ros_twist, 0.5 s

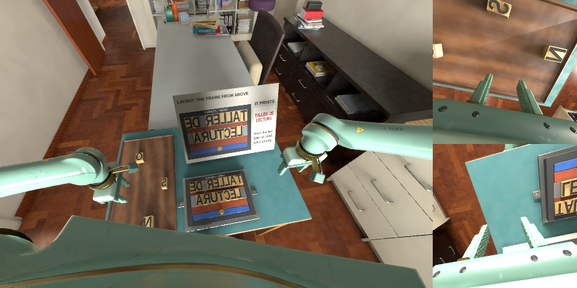R 388 -214 142, 0 1 -100, -29 96 1, 60. L 248 356 90, 0 0 -100, -95 -30 0, 47. Base. Camera 114 9 654, 56 8 -83, 13 -99 0

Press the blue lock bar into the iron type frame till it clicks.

right_twist: {linear: {x: 0.010, y: -0.016, z: 0.002}, angular: {x: 0.00, y: 0.00, z: 0.00}}
right_gripper: {position: 0.060}
left_twist: {linear: {x: 0.000, y: 0.000, z: 0.000}, angular: {x: 0.00, y: 0.00, z: 0.00}}
left_gripper: {position: 0.047}
cmd_vel: {linear: {x: 0.000, y: 0.000}, angular: {z: 0.000}}
